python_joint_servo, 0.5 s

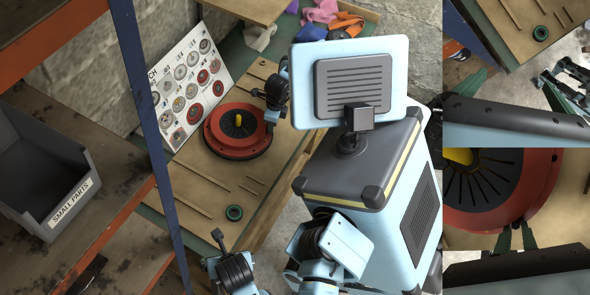R joints 132 39 -89 120 -81 92 -111, 429 -136 71, 0 0 -100, 22 -98 0, 21. L joints 149 115 -80 139 118 -92 -16, 289 398 154, 33 -35 -88, -72 -70 0, 110. Torso joints 307. Base. Camera 89 724 1237, 31 -48 -82, -84 -55 0
right.servo_j([2.304, 0.673, -1.552, 2.097, -1.415, 1.608, -1.932])
right.gripper.move(0.021)
left.servo_j([2.596, 2.011, -1.391, 2.417, 2.060, -1.611, -0.279])
left.gripper.move(0.110)
torso.move(0.307)
base.move(0.000, 0.000, 0.000)

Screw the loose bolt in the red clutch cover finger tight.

right.servo_j([2.286, 0.683, -1.529, 2.092, -1.423, 1.626, -2.663])
left.servo_j([2.597, 2.010, -1.388, 2.417, 2.063, -1.613, -0.278])
torso.move(0.306)
